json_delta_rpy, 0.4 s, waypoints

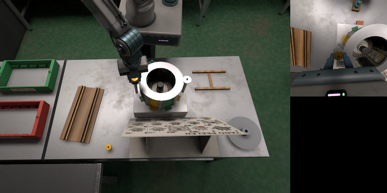R 445 21 208, 0 -1 -100, -27 96 0, 29. Base. Camera 826 125 848, -42 -7 -90, -11 99 -3

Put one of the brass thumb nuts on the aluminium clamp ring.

{"arm": {"position": {"x": 0.2, "y": 0.0, "z": -2.6}, "rotation": {"roll": 0.1, "pitch": 0.0, "yaw": 0.0}, "grip": 0.00}}
